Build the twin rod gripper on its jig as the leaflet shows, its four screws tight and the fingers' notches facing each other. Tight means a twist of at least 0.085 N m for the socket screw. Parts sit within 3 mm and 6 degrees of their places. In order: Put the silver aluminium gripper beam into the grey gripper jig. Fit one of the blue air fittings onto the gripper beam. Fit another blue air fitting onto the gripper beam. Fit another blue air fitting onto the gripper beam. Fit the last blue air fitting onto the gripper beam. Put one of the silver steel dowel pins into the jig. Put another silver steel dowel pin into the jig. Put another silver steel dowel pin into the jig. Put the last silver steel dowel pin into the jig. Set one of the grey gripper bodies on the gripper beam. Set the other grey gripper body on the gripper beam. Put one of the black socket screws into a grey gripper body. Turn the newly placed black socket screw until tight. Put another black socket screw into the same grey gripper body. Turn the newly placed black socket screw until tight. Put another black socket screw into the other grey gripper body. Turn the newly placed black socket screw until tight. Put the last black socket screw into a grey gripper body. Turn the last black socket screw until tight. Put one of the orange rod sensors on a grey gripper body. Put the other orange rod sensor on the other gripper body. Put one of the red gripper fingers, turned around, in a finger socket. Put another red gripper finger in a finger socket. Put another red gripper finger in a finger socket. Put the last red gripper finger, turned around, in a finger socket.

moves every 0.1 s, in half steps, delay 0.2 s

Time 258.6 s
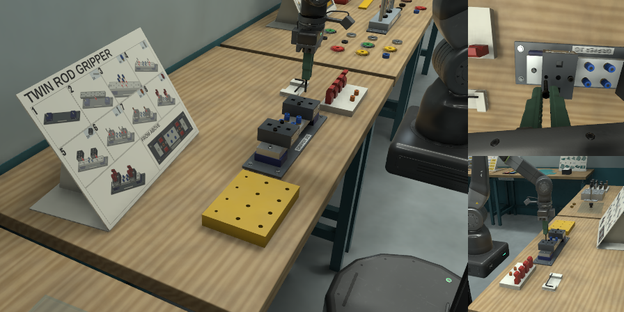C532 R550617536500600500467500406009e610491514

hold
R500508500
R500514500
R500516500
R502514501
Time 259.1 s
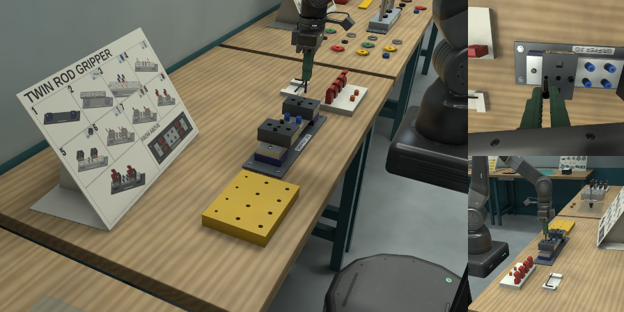C532 R550618536500600500467500406009e609492514

R502510501
R502506501
R500504500
R500504500
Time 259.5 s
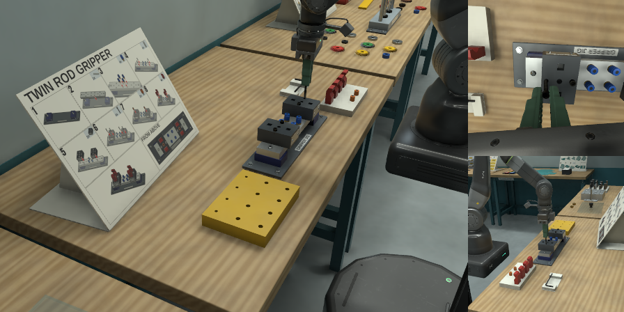C532 R550621536500600500467500406009e607492514

R502506501
R503506499
hold
R502500501
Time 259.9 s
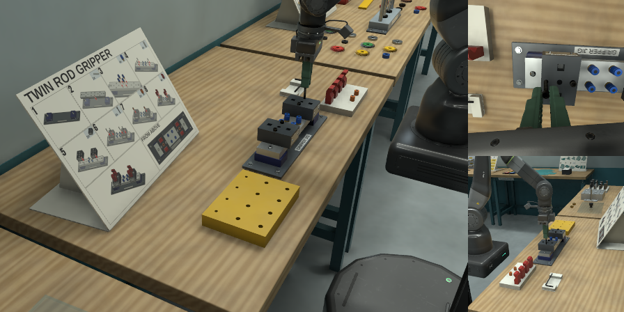C532 R550623536500600500467500406009e605493515

hold
hold
R502512501
R502526501
R502528501
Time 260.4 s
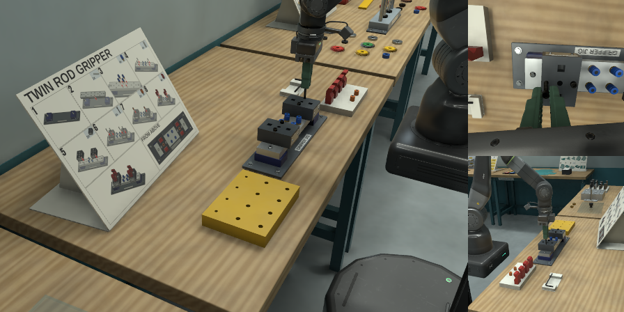C532 R550623536500600500467500406009e605493515

R503524499
R503518499
R500510500
R500504500
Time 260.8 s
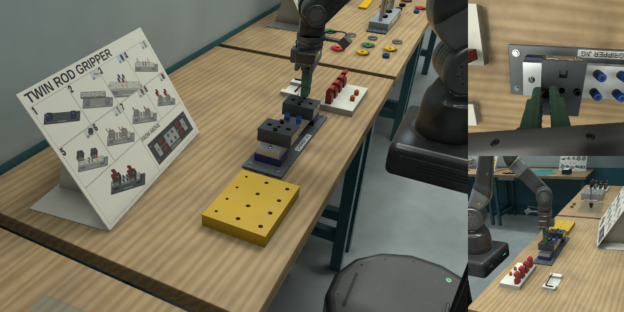C532 R551630536500600500467500406009e599495515

R502502501
R502502501
R502504501500508500500
R502504501500548500500
R502504501500592500500
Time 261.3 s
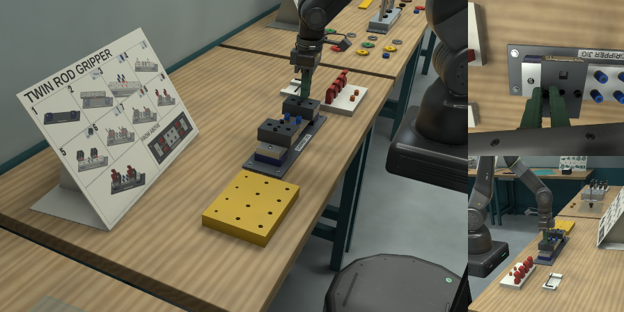C532 R551630536500600500467500406009e598495515

R502504501500614500500
R502504501500618500500
R502504501500618500500
R502504501500618500500
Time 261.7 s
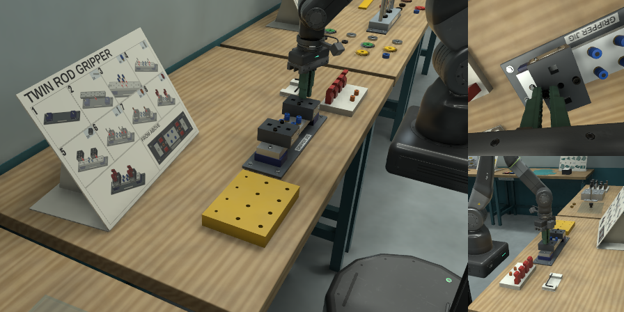C532 R551630536500600500414500449009e598495515

R502504501500616500500
R502504501500616500500
R502504501500618500500
R502504501500618500500
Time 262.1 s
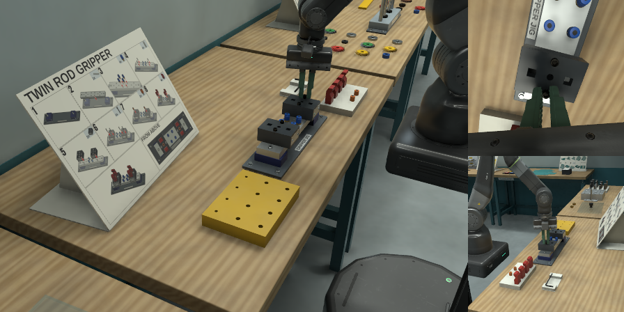C532 R550630536500600500406500535009e598495515

R502504501498618499500
R502502501498618499500
R502502501500618500500
R502502501500616500500
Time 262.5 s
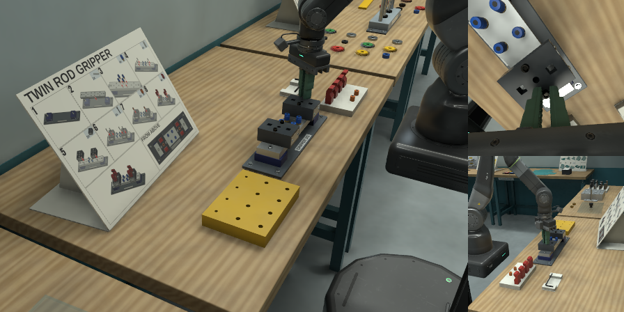C532 R550630536500600500469500595009e598495515

R502502501500616500500
R502502501500618500500
R502502501498618499500
R502502501498618499500
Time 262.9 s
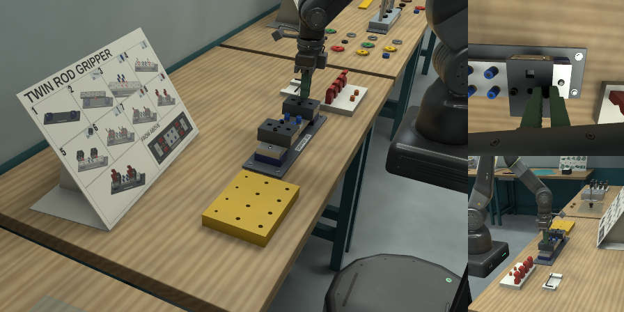C532 R550630536500600500544500590009e598495515

R502502501500618500500
R502502501500618500500
R502502501500618500500
R502502501500616500500
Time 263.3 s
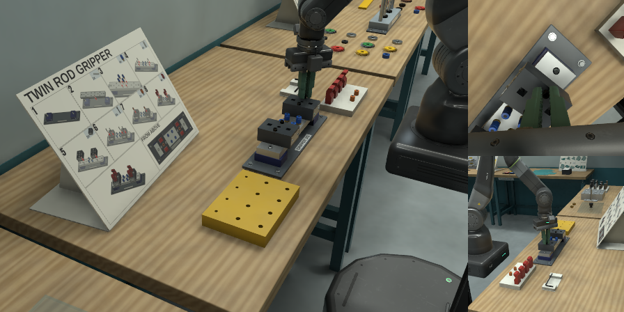C532 R550630536500600500600500510009e598495515

R502502501500616500500
R502502501500618500500
R502502501500618500500
R502502501500610500500
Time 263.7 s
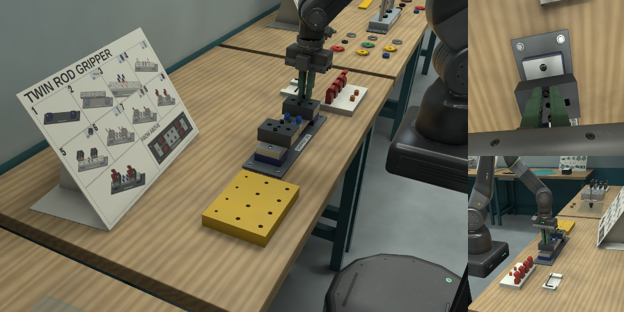C532 R551630536500600500570500429009e598495515

R502502501500568500500
hold
R502502501500504500500
hold
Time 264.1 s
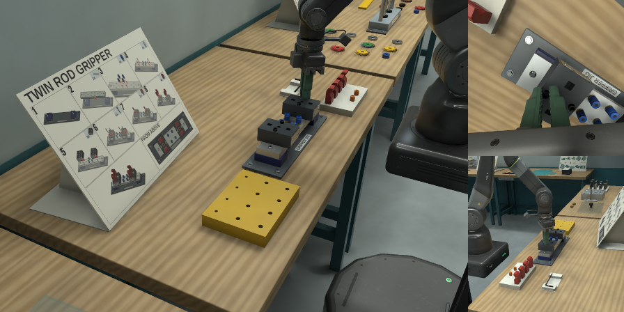C532 R551630536500600500516500401009e598495515

R502502501500500500510
R502502501500500500506
hold
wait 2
R502500501
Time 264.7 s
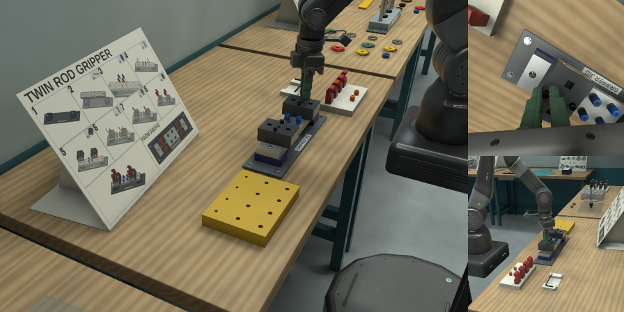C532 R551630536500600500514500401015e598495515

R502498501500492500500
R502498501500450500500
R500498500500406500500
R500498500500388500500
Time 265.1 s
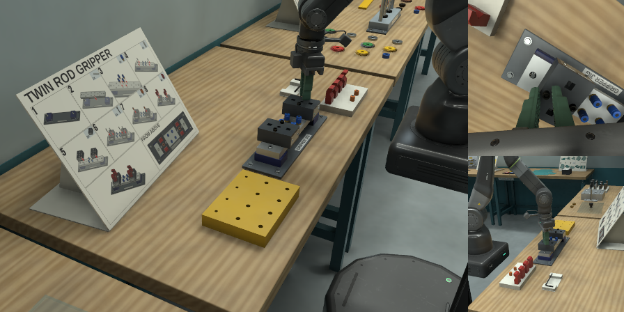C532 R551630536500600500522500402015e598495515

R502500501500384500500
R502500501500384500500
R503498499500384500500
R503498499500384500500
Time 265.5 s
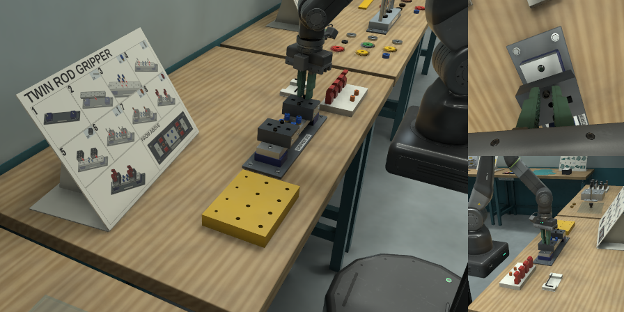C532 R551630536500600500588500452015e598495515

R502498501500384500500
R500500500500384500500
R500500500500384500500
R502498501500384500500
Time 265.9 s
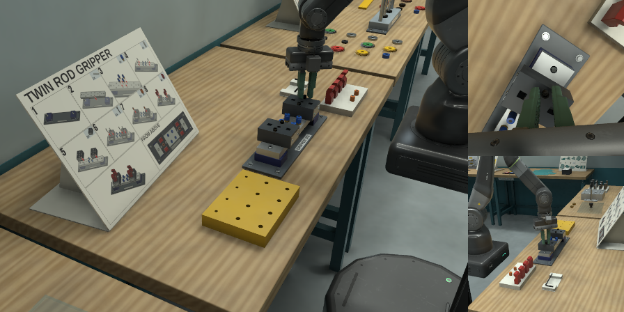C532 R551630536500600500592500538015e598495515

R502498501500384500500
R502498501500384500500
R502498501500384500500
R502498501500384500500
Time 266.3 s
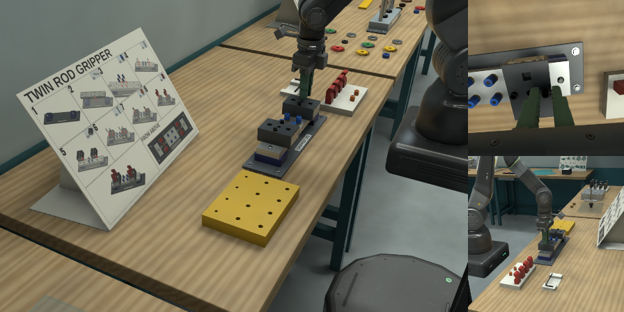C532 R551630536500600500538500592015e599495515

R502500501500384500500
R500500500500384500500
R500498500500384500500
R503498499500384500500
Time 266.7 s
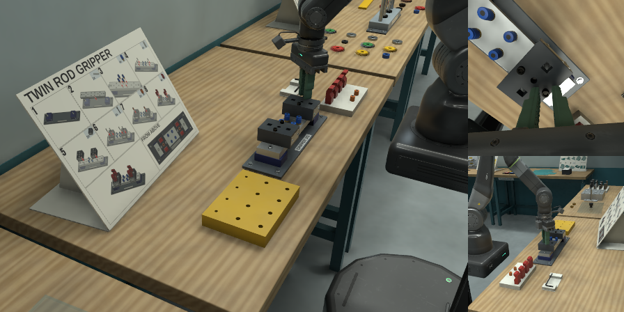C532 R551630536500600500452500588015e599495515

R503498499499384502500
R502500501499384502500
R502500501502384501500
R500498500502384501500
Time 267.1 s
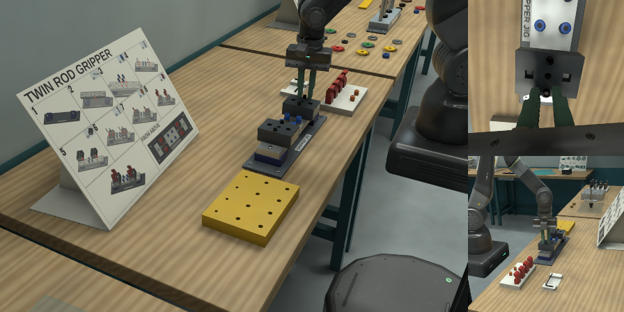C532 R551630536500600499400500507015e599495515

R500498500500384500500
R502498501500384500500
R502498501499392502500
R502498501499432502500
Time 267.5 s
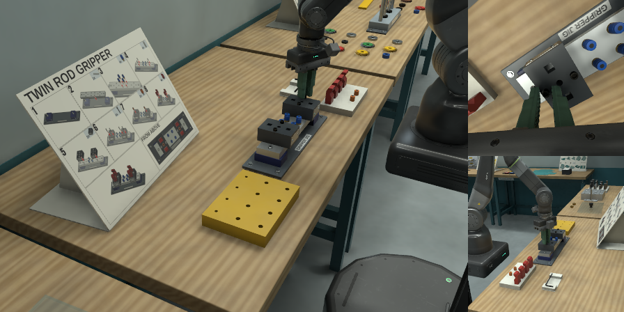C532 R550630536500600500432500427015e599495515

R502500501500476500500
hold
hold
R502498501500502500485
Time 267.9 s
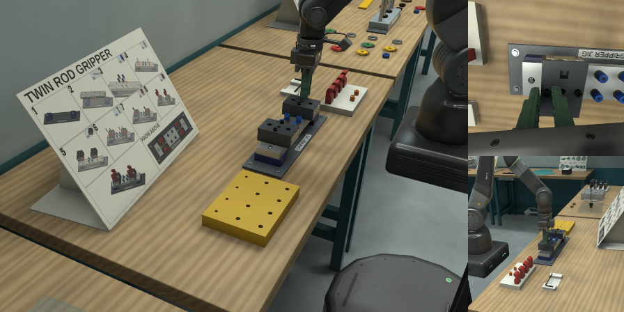C532 R551630536500600500468500405015e599495515

hold
hold
hold
hold
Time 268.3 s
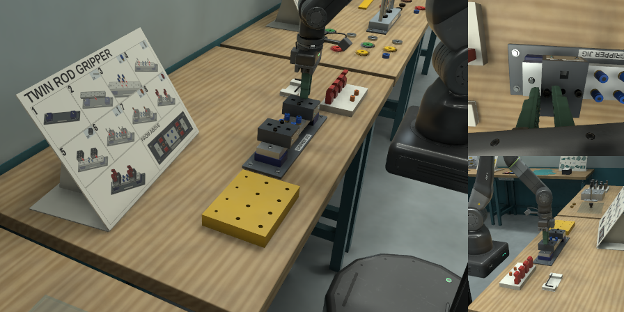C532 R551630536500600500467500405015e599495515

R502500501
R502500501500508500500
R502500501500550500500
R502500501500594500500
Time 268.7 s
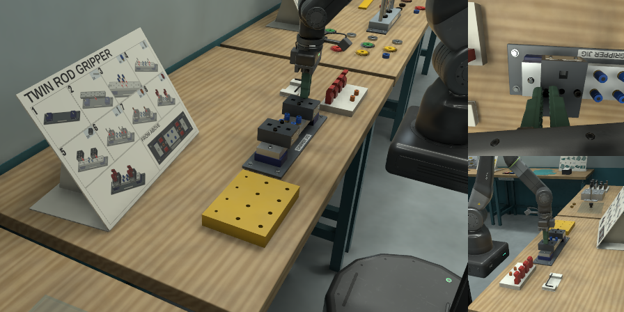C532 R550630536500600500467500406008e599495515

R502500501500612500500
R502500501500614500500
R502500501500616500500
R502500501500616500500
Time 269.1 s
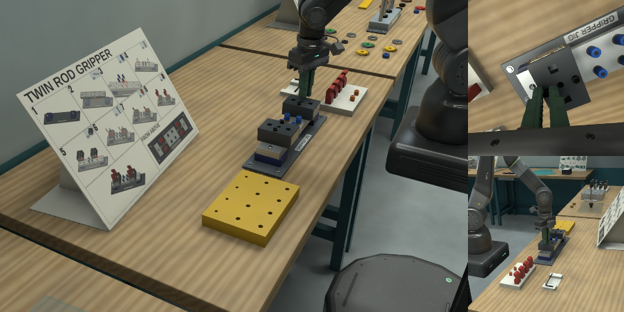C532 R550630536500600500420500440008e599495515

R502500501500616500500
R502500501500616500500
R502500501500616500500
R502500501500616500500
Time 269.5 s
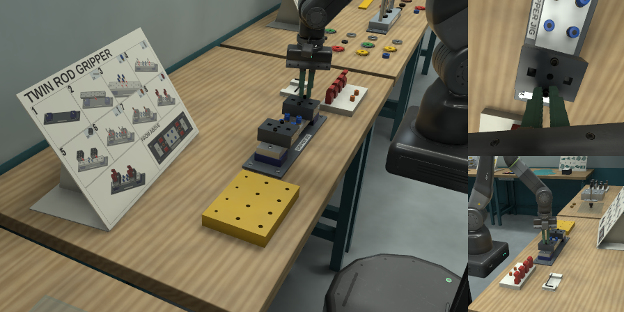C532 R550630536500600500407500536008e599495515

R502500501500616500500
R502500501500616500500
R502500501500616500500
R502500501500616500500
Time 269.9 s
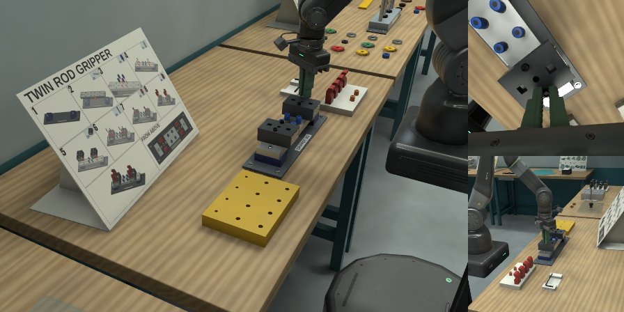C532 R550630536500600500469500595008e599495515

R502500501500616500500
R502500501500616500500
R502500501500616500500
R502500501500618500500
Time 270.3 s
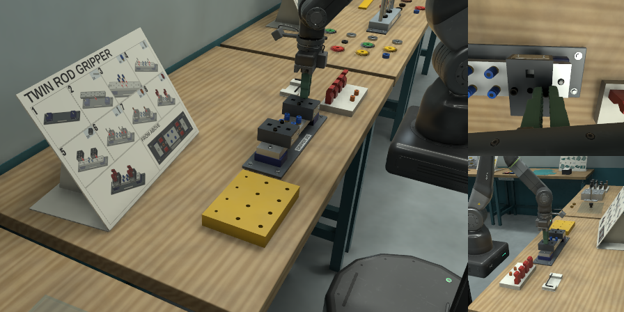C532 R550630536500600500555500584008e599495515

R502500501500618500500
R502500501500616500500
R502500501500616500500
R502500501500616500500
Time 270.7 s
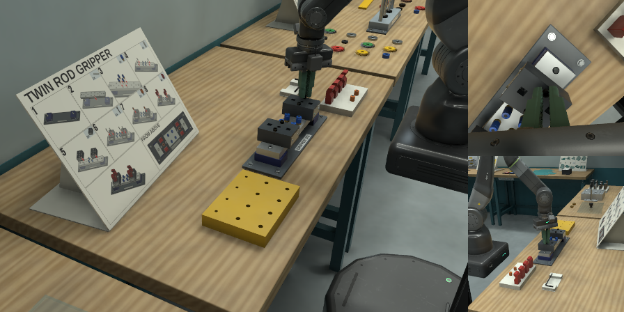C532 R550630536500600500600500509008e599495515

R502500501500616500500
R502500501500616500500
R502500501500616500500
R502500501500608500500
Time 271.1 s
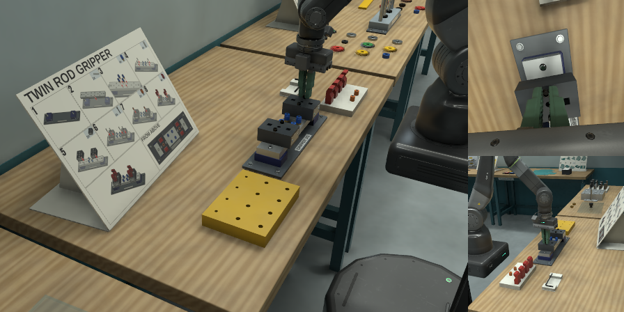C532 R550630536500600500570500428008e599495515

R502500501500566500500
R502500501500522500500
hold
hold
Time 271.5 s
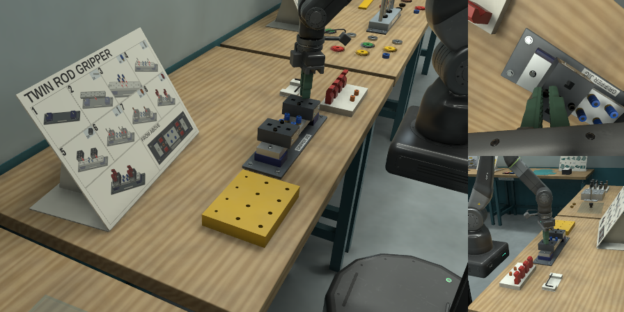C532 R550630536500600500514500401008e599495515

R502500501500500500510
R502500501500500500507
hold
hold
R502500501500492500500
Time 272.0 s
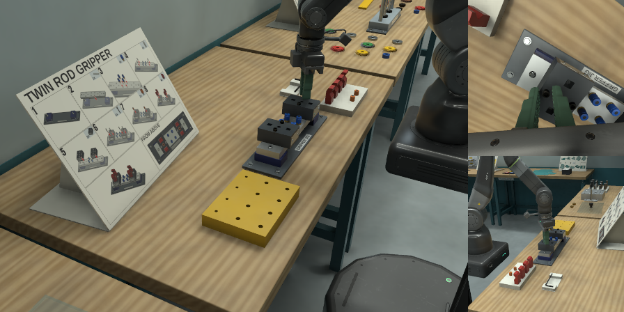C532 R551630536500600500514500401018e599495515

R502500501500450500500
R502498501500406500500
R500498500500388500500
R500500500499384502500
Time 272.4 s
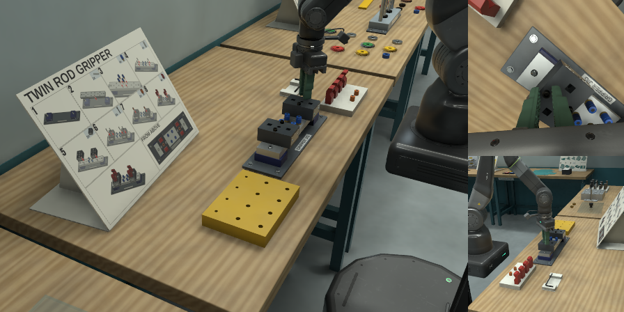C532 R551630536500600500549500413015e599495515

R502500501499384502500
R502498501500384500500
R502498501500384500500
R501500498500384500500
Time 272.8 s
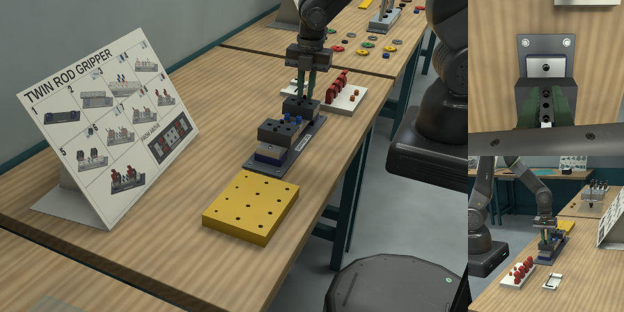C532 R551630536500600500599500483015e599495515

R503500499500384500500
R502500501500384500500
R502498501500384500500
R500498500500384500500
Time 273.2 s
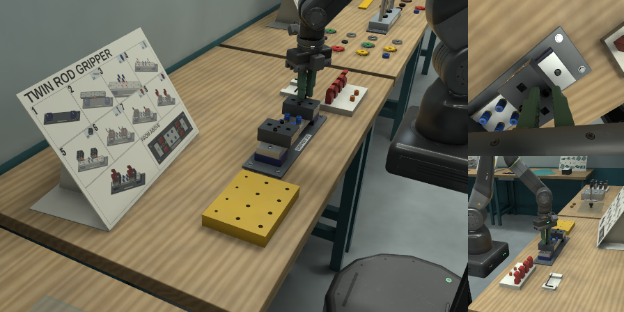C532 R551630536500600500575500566015e599495515

R500500500500384500500
R502500501500384500500
R502500501499384502500
R502498501499384502500
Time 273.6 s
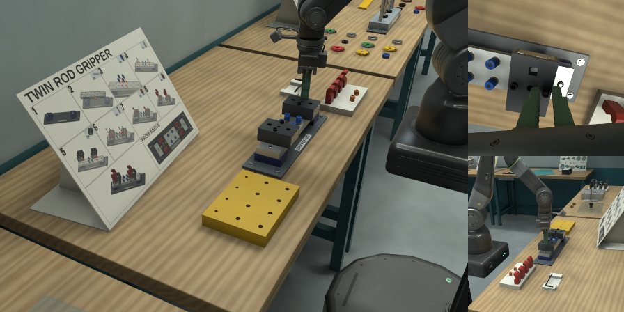C532 R550630536500600500495500600015e598495515

R502498501502384501500
R502500501502382501500
R503500499500382500500
R502500501500384500500
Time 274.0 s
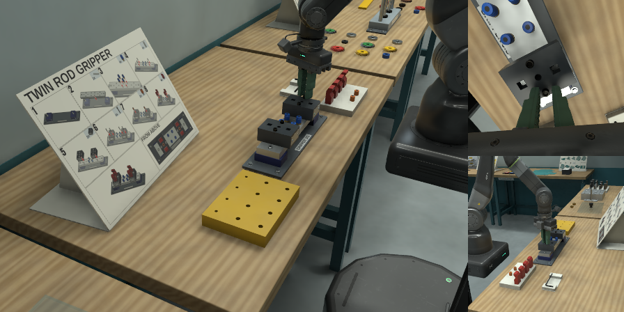C532 R551630536500600500426500567015e599495515

R500498500500384500500
R500498500500384500500
R502500501500384500500
R502500501499384502500
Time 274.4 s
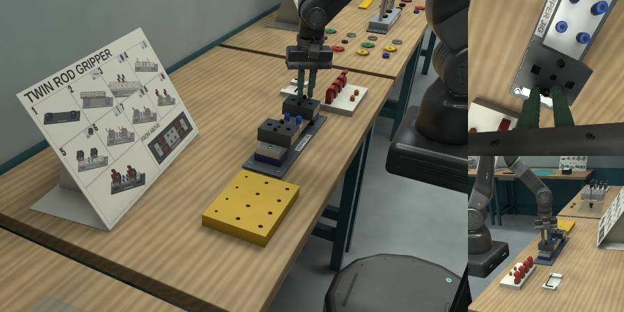C532 R550630536500600500404500473015e599495515

R503498499499384502500
R503498499500392500500
R502500501500434500500
R500500500500478500500
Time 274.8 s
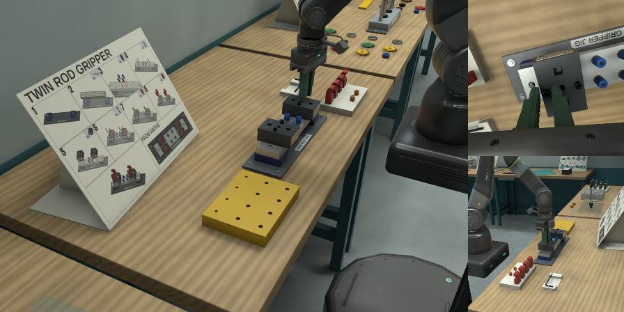C532 R551630536500600500458500409015e599495515

hold
hold
R502500501500500500485
hold
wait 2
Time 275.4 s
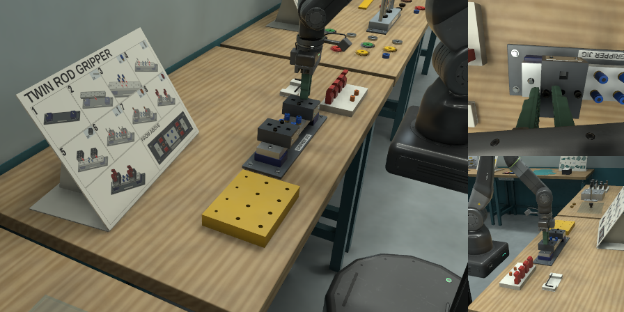C532 R551630536500600500468500405015e598495515

hold
hold
R502498501500508500500
R502498501500550500500
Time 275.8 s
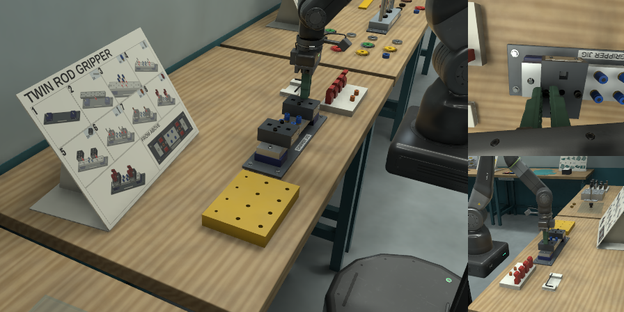C532 R551630536500600500468500405009e598495515

R502498501500594500500
R502498501500612500500
R502498501500616500500
R502498501500616500500
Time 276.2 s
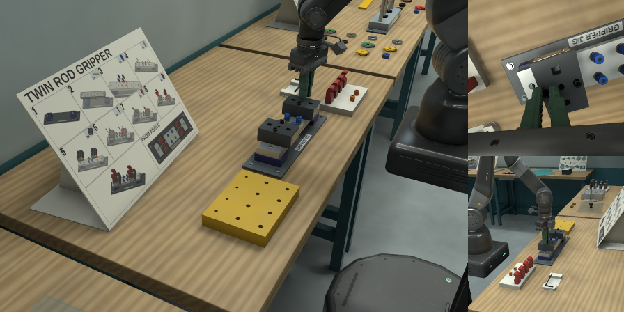C532 R551630536500600499427500431009e598495515

R502498501500616500500
R502498501500616500500
R502498501500616500500
R502498501501616498500
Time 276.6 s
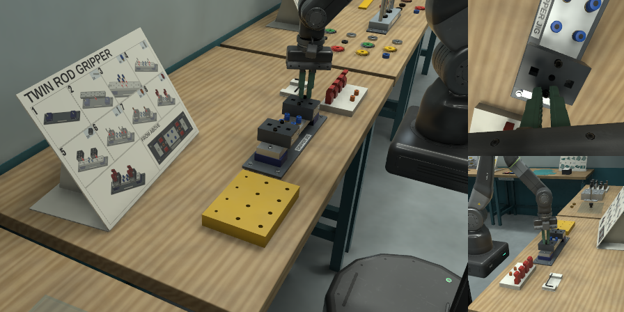C532 R550630536500600500403500525009e599495515

R504498501500616500500
R504498501500616500500
R504498501498616499500
R504498501500616500500
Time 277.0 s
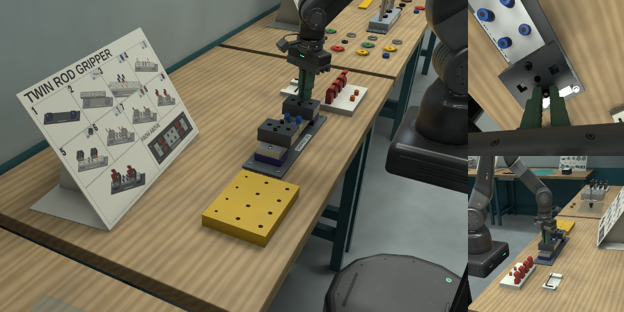C532 R550630536499600500458500591009e599495515

R504498501501618498500
R504498501498618499500
R502498501500616500500
R502498501500616500500
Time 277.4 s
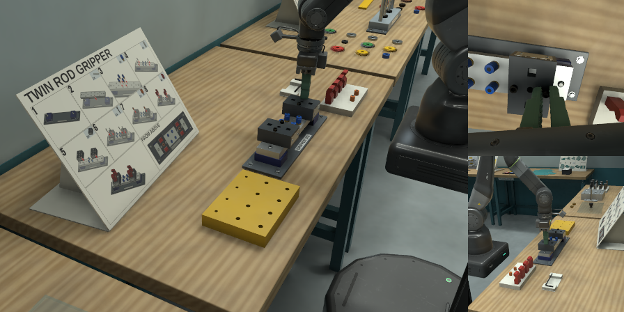C532 R550630536500600500545500589009e599495515

R502498501500616500500
R502498501500616500500
R502498501500616500500
R502498501498616499500
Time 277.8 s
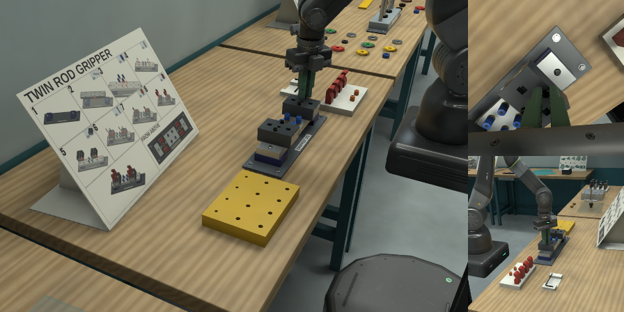C532 R550630536500600500598500521009e598495515

R502498501500616500500
R502498501500616500500
R502498501500616500500
R502498501500616500500
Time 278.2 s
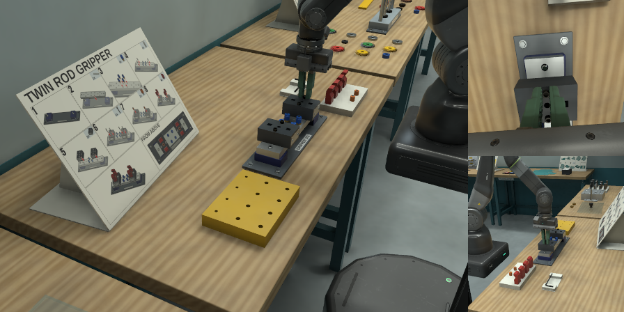C532 R551630536500600500577500437009e598495515

R502498501500608500500
R502498501500566500500
R502498501500522500500
hold
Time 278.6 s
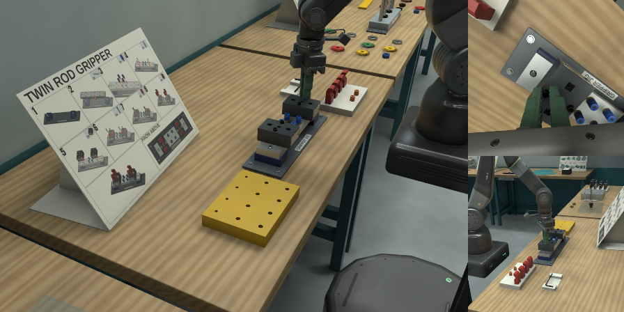C532 R551630536500600499518500402009e598495515

hold
R502498501500500500510
R502498501500500500506
hold
hold
